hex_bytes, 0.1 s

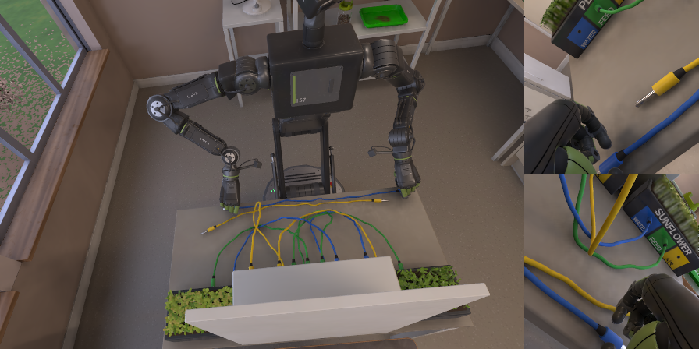R -210 1027 527, -18 98 -9, 7 -7 -99, 11, tips 17 28 107, 17 66 108, 7 43 75, -10 40 66, -21 39 60. L 443 1029 571, 19 98 -4, -6 6 100, 12, tips 17 -28 106, 17 -66 108, 6 -44 74, -10 -40 66, -21 -39 60. Base. Camera 1035, -8 83 55, 100 10 0

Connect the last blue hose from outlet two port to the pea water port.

8047FB82B800800800E2480080080080080080080080080080080080080080080080A8018328077F57FFDF7800800800800800800800800800800800800800800800800800800
